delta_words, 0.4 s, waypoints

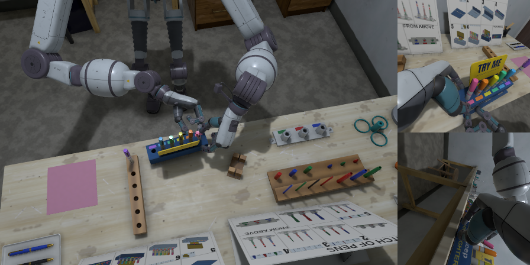R -14 968 480, 27 34 -90, 96 -3 28, 7, tips 22 39 153, 23 78 155, 9 55 93. L 24 922 426, -60 79 14, -10 -25 96, 26, tips 19 -26 154, 22 -88 155, 9 -56 78. Base. Camera 987, 1 90 44, 100 -1 0

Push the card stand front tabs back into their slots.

R left 11 up 3 away 5 tipaway 2 tipleft 1 open 1t500500500i500501500m500499500 L right 0 tipaway 0 open 1t500501500i500499500m500500500 B500500500
